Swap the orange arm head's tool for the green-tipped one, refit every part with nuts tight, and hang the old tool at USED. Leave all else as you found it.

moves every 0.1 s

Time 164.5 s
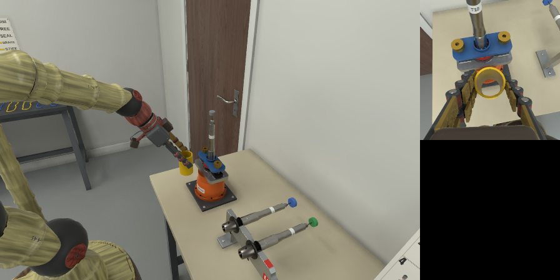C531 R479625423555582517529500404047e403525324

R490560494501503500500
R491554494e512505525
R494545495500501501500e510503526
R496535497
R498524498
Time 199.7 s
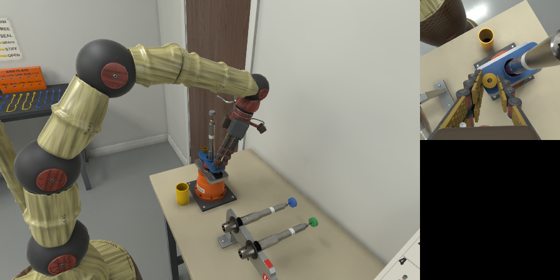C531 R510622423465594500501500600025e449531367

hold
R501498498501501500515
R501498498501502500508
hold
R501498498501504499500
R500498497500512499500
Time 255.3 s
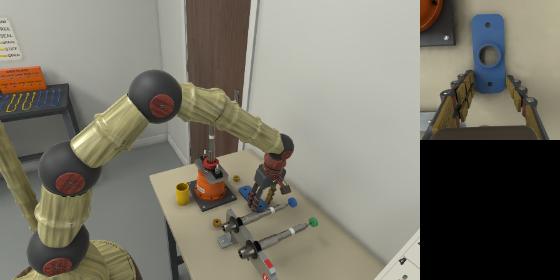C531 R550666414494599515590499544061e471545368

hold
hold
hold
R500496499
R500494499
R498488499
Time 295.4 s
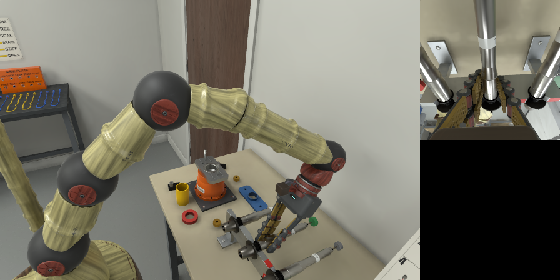C531 R542643356456587479544501410024e477542354

R498483500501500498500
R498474501501500498500
R497469502501500498500
R493467506502500496500
R489467512504500493500
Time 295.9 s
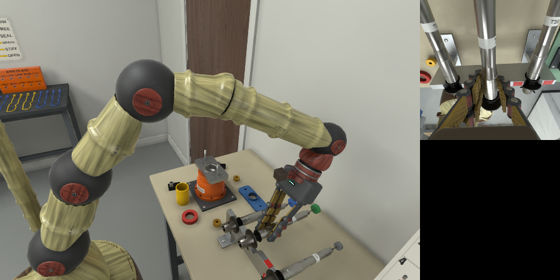C531 R540631358461590482544501410024e470537352

R484471519505499489500
R479476524507499486500
R475482527508500485500
R474485528509500484500
R474486529509500483500
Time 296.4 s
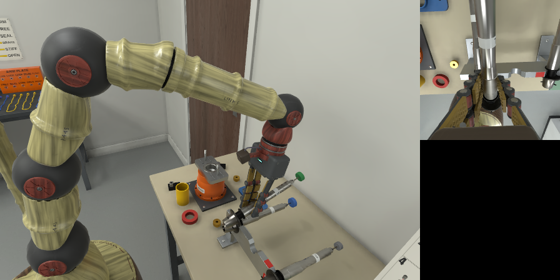C531 R531623369483598492545500410024e445524350

R473486529509500483500
R473485529509500483500
R473485529509500484500e447489486
R474485529509500484500e449492484
R474485529509500484500e451496481
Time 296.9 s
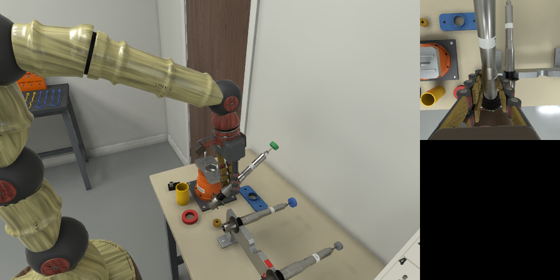C531 R516617386516598507544499410024e415518343

R474486528509500483500e453501478
R474485528510500483500e456503475
R474485529510499483500
R476485529509499484500
R481486531509500484500
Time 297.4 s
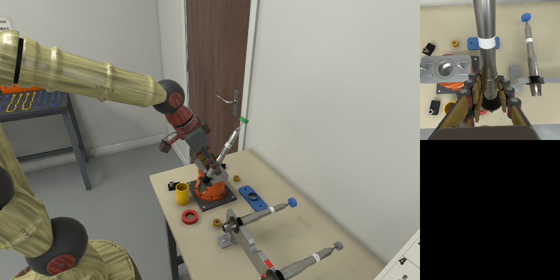C531 R504612401545587521544499410024e393520329

R487487533509500483500
R492488535509499483500
R496489537509499484500
R499489538509499485500
R500489539509499484500
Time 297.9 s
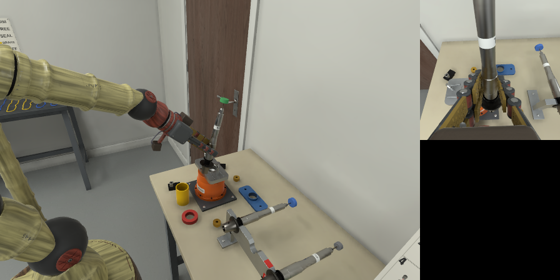C531 R502608420568566532543499410024e394523322

R500491536509499485500
R499497532508499486500
R499503525506499489500
R499509517505499492500
R500509509503499495500e506513507
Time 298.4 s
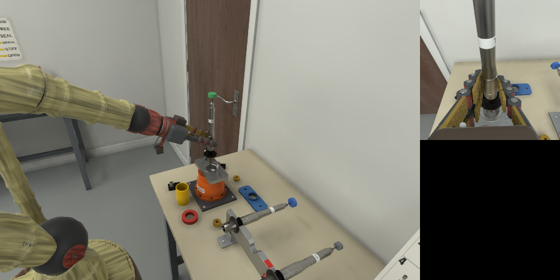C531 R502611434579548538544500410024e401529325

R500508502
R500503499
hold
hold
R500497499
hold
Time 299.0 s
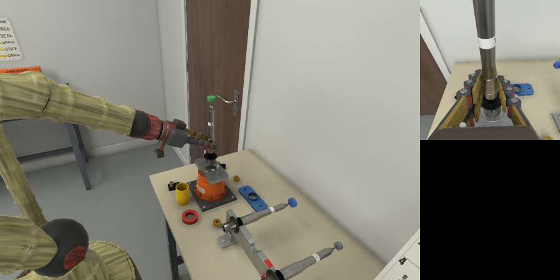C531 R502613434579547539544500410024e402531327

hold
R500498498501500500500
R500499497
R500503497
R500507498501500500500
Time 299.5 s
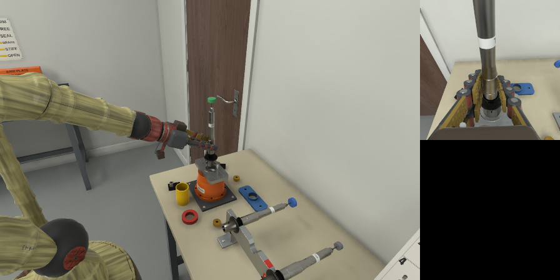C531 R502615434579547539544500410024e402532327

R500512498
R499513498
R499513498
R499512498
R499511498
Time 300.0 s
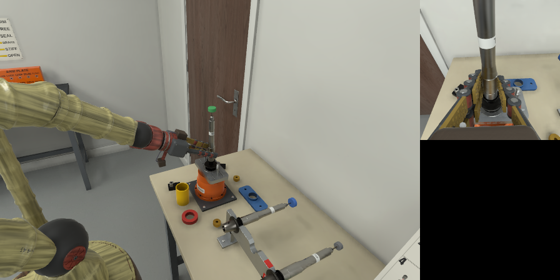C531 R502623434579547539544501410024e404535329

R499508498
R499504498
R499501498
hold
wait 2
R500499499501500499519
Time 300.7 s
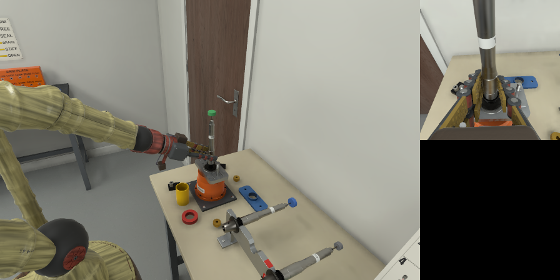C531 R502626434579547539544501410024e404536331

hold
hold
hold
hold
hold
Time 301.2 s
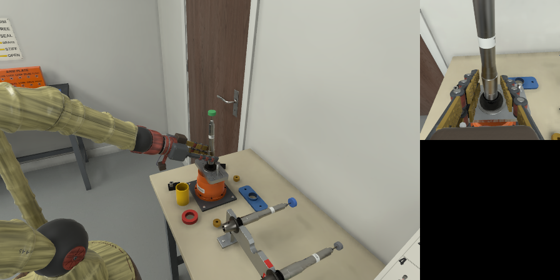C531 R502626434579546539544501410042e404536331

hold
hold
hold
R498498497
R495496496
R489492493
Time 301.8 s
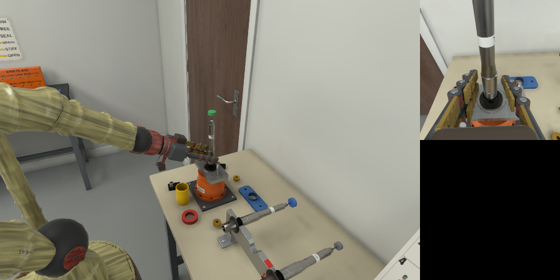C531 R501625433579546539544501410043e404536330

R484488491500501501500
R479483493499501502500
R476482497499502503500
R474487507498503505500
R473495517496505508500
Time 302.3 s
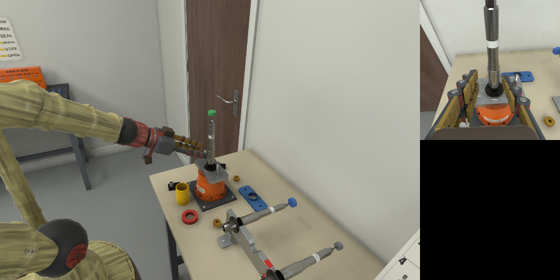C531 R492619431579549538542502409043e403532323

R471506528494507512500
R468514535494508514500
R467519538494509515500
R471519537495509516500
R483519534496509517500
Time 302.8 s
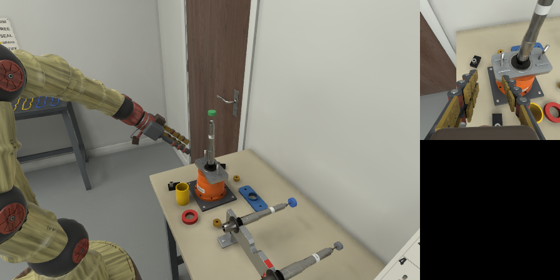C531 R475626449568570520528501404043e411527345

R498520530496509517500
R517520527497509516500
R532520524498509516500
R541520521498509516500
R544519520499509516500
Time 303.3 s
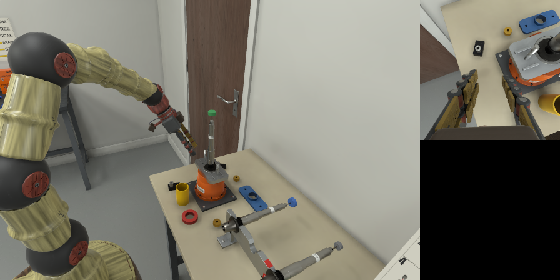C531 R485637464547588506511500401043e421530371

R545520520499509516500
R545519519500508516500
R542520518500508514500
R537520516501507512500
R527519511501505509500
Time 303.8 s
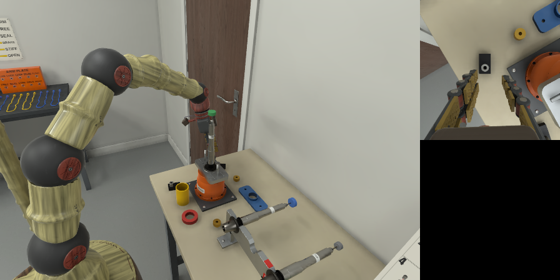C531 R505647473523597500498500400043e441540391

R518515507501503506500
R508511503
R503507500501501500500
hold
hold
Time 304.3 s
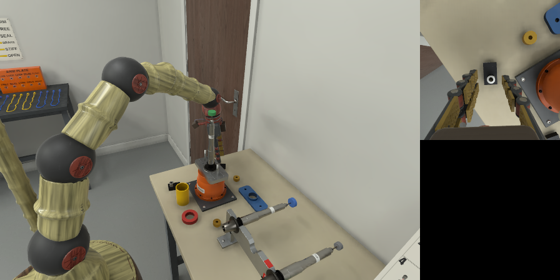C531 R512654476515599500493501400043e447545396

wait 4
R500498498
hold
hold
R500498498
hold
R500499499
R500501499
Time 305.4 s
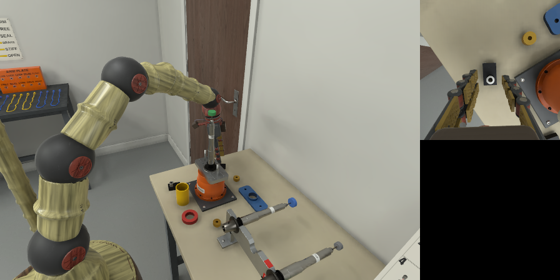C531 R512654476516599500493501400043e447545395

R500505499
R499511498
R499516498
R499517499
R500514499500500500500
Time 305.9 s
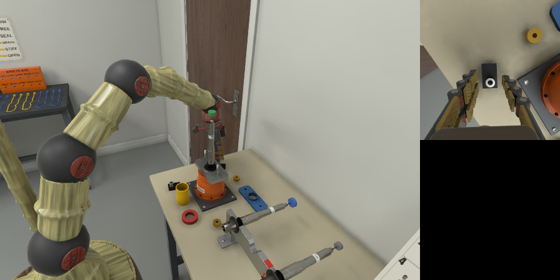C531 R512661476516599500493501400043e448547397

R500508499
R500503498
hold
R499499498
hold
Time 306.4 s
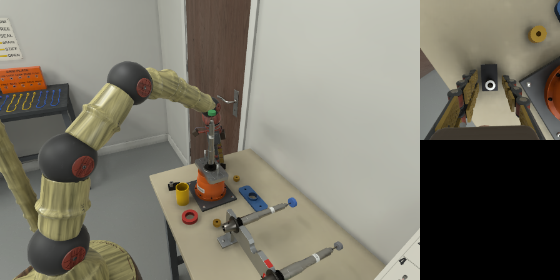C531 R512664476516599500493501400043e448548398

hold
R500498499500500500473
hold
hold
hold
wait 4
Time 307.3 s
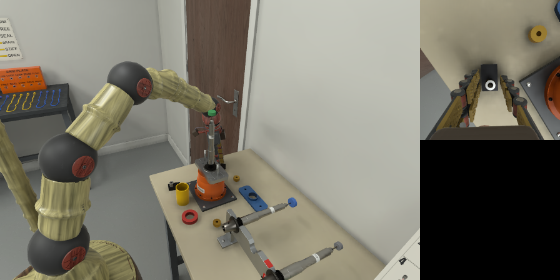C531 R512664476516599499493501400033e448548398

hold
hold
hold
hold
hold
